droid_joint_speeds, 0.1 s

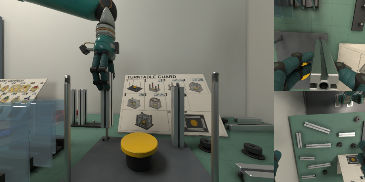R joints 43 145 -2 81 -38 115 95, 305 -433 429, 0 0 -100, 0 100 0, 126, tips 0 -75 146, 12 74 147, -12 74 147. L joints 135 65 -93 103 -64 86 63, 472 134 192, 1 0 -100, 100 -1 1, 16, tips 0 17 144, 12 -16 146, -12 -16 146. Torso joints 420. Base. Head 6 0. Camera 191 9 175, 100 10 0, 10 -100 0

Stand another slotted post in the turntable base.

[0.00, 0.00, 0.00, 0.00, 0.00, 0.00, 0.00, 0.00, 0.000, 0.000, 0.000, 0.000, 0.000, 0.000, 0.000, 0.000, 0.000, -0.04, 0.00, -0.01, 0.03, -0.04, -0.05, 0.02, 0.99, 0.000, 0.000, 0.000, 0.000, 0.000, 0.000, 0.000, 0.000, 0.000, 0.000, 0.000, 0.000, 0.00, 0.00, 0.00]
